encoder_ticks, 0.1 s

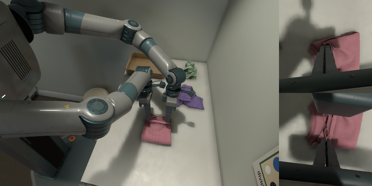R joints 71 -18 -101 59 -116 89 -99, 577 179 42, 17 -24 -95, -1 -97 25, 3. L joints 68 34 -86 77 84 -69 -138, 679 183 43, 0 -23 -97, 0 -97 23, 3. Torso joints 779. Base. Camera 633 -305 772, -14 66 -74, 98 20 -1
2851,1842,900,2717,729,3062,926,3,2823,2430,1068,2926,3002,1268,478,3,779,0,0,2048

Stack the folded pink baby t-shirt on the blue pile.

2850,1839,899,2711,729,3062,924,1,2822,2430,1068,2924,3002,1270,476,1,779,0,0,2048
